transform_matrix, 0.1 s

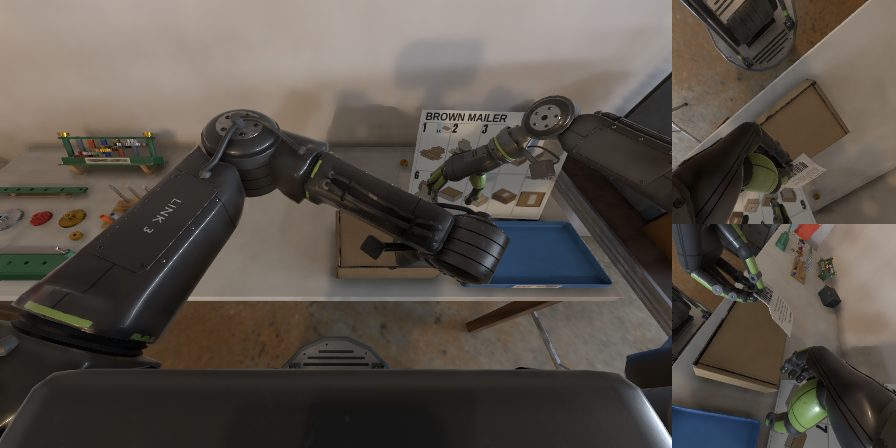R 465 -285 873, -4 -13 -99, 26 96 -13, 60, tips 15 10 125, 22 84 125, 4 85 125, -13 84 121, -27 87 109. L 365 -134 901, 94 1 -35, 35 0 94, 0, tips 14 -41 123, 20 -51 125, 2 -51 125, -12 -47 122, -27 -49 109. Base. Head 0 55. Camera 94 -3 1296, 57 0 -82, 0 -100 0
right matrix: -0.965 0.258 -0.039 0.465 0.261 0.957 -0.129 -0.285 0.004 -0.135 -0.991 0.873; gripper: 0.060; thumb: 0.015 0.010 0.125; index: 0.022 0.084 0.125; middle: 0.004 0.085 0.125; ring: -0.013 0.084 0.121; little: -0.027 0.087 0.109
left matrix: -0.004 0.350 0.937 0.365 1.000 -0.003 0.006 -0.134 0.005 0.937 -0.350 0.901; gripper: 0.000; thumb: 0.014 -0.041 0.123; index: 0.020 -0.051 0.125; middle: 0.002 -0.051 0.125; ring: -0.012 -0.047 0.122; little: -0.027 -0.049 0.109
base: 0.000 0.000 0.000
head: 0.001 0.960

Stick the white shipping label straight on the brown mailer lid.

right matrix: -0.965 0.258 -0.039 0.465 0.261 0.957 -0.130 -0.285 0.004 -0.135 -0.991 0.873; ring: -0.013 0.085 0.121
left matrix: -0.004 0.384 0.924 0.368 1.000 0.004 0.003 -0.133 -0.003 0.924 -0.384 0.884; thumb: 0.017 -0.068 0.111; index: 0.019 -0.031 0.116; middle: 0.004 -0.041 0.119
head: 0.000 0.959
